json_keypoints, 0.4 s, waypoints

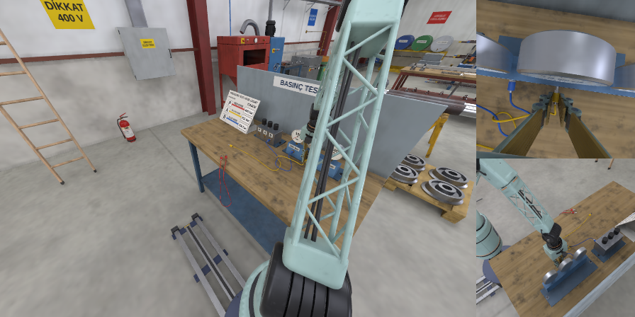R 371 -699 68, 1 -12 -99, -100 -2 0, 15. Base. Camera 46 155 716, 60 -50 -62, -65 -76 0
{"arm": {"points": [369.8, -684.3, 187.0, 388.1, -698.9, 68.0, 353.0, -699.5, 67.8]}, "base": [0.0, 0.0, 0.000]}

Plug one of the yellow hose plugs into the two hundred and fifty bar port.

{"arm": {"points": [368.9, -695.0, 186.0, 383.1, -709.6, 67.0, 355.4, -710.0, 66.9]}}
